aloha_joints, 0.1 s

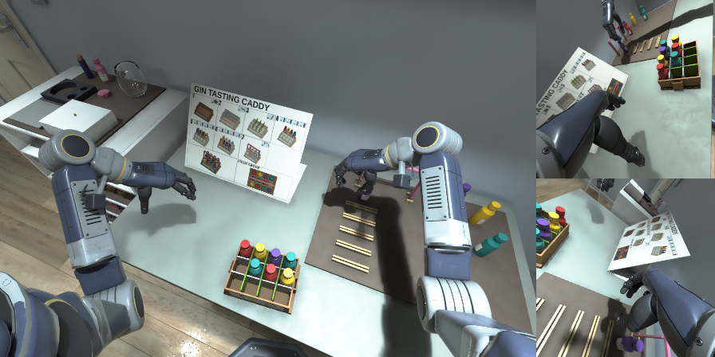R joints 23 41 -23 75 49 -93 -56, 551 -167 163, 0 0 -100, 42 91 0, 35, tips 15 22 124, 24 72 125, 6 72 125, -10 41 66, -21 39 60. L joints 43 29 -13 97 50 -115 -65, 428 300 183, 0 0 -100, -50 87 0, 96, tips 15 12 123, 21 -106 124, 4 -106 125, -13 -107 122, -28 -104 102. Torso joints 635. Base. Camera 109 10 710, 63 8 -78, 12 -99 0
[0.752, 0.507, -0.233, 1.689, 0.866, -2.016, -1.138, 1.00, 0.015, 0.012, 0.123, 0.021, -0.106, 0.124, 0.004, -0.106, 0.125, -0.013, -0.107, 0.122, -0.028, -0.104, 0.102, 0.405, 0.715, -0.408, 1.313, 0.858, -1.631, -0.973, 0.37, 0.015, 0.022, 0.124, 0.024, 0.072, 0.125, 0.006, 0.072, 0.125, -0.010, 0.041, 0.066, -0.021, 0.039, 0.060, 0.635, 0.000, 0.000, 0.000]

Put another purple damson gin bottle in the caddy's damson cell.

[0.752, 0.507, -0.233, 1.689, 0.866, -2.016, -1.138, 1.00, 0.015, 0.012, 0.123, 0.021, -0.106, 0.124, 0.004, -0.106, 0.125, -0.013, -0.107, 0.122, -0.028, -0.104, 0.102, 0.418, 0.850, -0.383, 1.081, 0.908, -1.627, -1.126, 0.38, 0.015, 0.021, 0.124, 0.024, 0.072, 0.125, 0.006, 0.073, 0.125, -0.010, 0.041, 0.066, -0.021, 0.039, 0.059, 0.635, 0.000, 0.000, 0.000]
